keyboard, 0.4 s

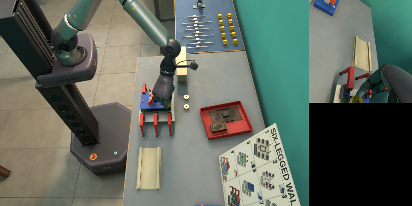R -42 857 601, 0 100 0, -37 0 -93, 10, tips 15 29 124, 15 63 126, 7 44 64, -10 41 57, -22 41 52. Base. Camera 972, -9 81 58, 99 12 0

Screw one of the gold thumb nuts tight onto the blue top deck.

> s1 z3 thumb -13 -6 2 index 11 7 2 middle 0 0 4 ring 0 0 2 little 1 0 2
